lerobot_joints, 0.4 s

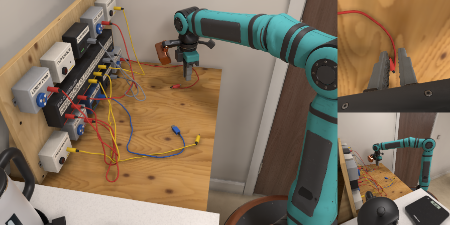R joints 66 3 102 0 75 -73, 306 -564 59, -1 0 -100, -12 99 0, 15. Camera 555 428 738, -13 -75 -65, -98 18 -1
{"j1.pos": 66.4, "j2.pos": 2.5, "j3.pos": 102.4, "j4.pos": -0.3, "j5.pos": 75.0, "j6.pos": -73.1, "grip.pos": 13}

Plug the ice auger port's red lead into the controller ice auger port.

{"j1.pos": 66.4, "j2.pos": 2.8, "j3.pos": 104.3, "j4.pos": -0.4, "j5.pos": 72.7, "j6.pos": -73.1, "grip.pos": 13}
